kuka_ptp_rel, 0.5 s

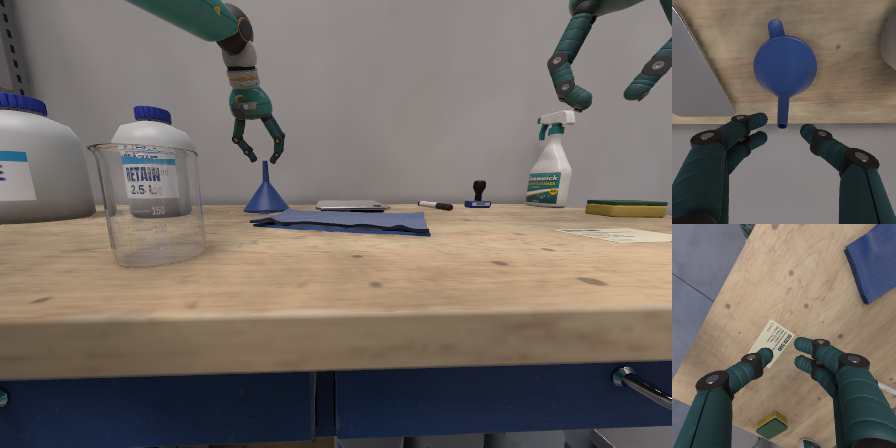R joints 147 92 -96 103 116 -102 1, 455 -324 1072, 1 0 -100, 76 65 1, 23, tips 0 -21 146, 12 19 147, -12 19 147. L joints 134 44 -99 45 -75 68 114, 770 155 1037, 48 -6 -88, 10 99 -1, 36, tips 0 27 146, 12 -26 147, -12 -26 147. Torso joints 385. Camera 188 -4 966, 98 -4 -17, -4 -100 0

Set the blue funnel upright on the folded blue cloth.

R: PTP_REL {A1 -0.01, A2 0.07, A3 0.00, A4 0.02, A5 -0.01, A6 0.00, A7 -0.04}
R: GRIP(22.6)
L: PTP_REL {A1 -2.02, A2 1.13, A3 -0.74, A4 3.94, A5 -1.39, A6 -3.25, A7 2.60}
L: GRIP(35.8)
